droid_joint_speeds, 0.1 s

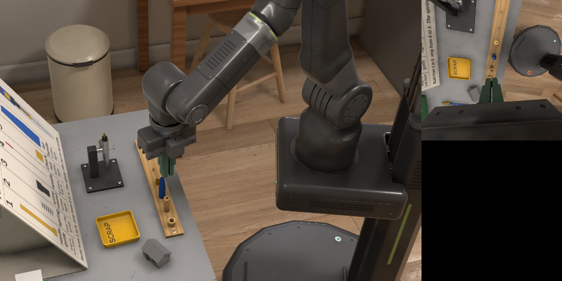R joints -40 26 98 0 55 95, 419 218 936, 0 0 -100, -82 -58 0, 2. Torso joints 419. Camera 308 1238 1991, 2 -73 -69, -100 -7 5

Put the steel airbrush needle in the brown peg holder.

[0.01, 0.01, 0.01, 0.00, -0.02, -0.01, 1.00, 0.000]
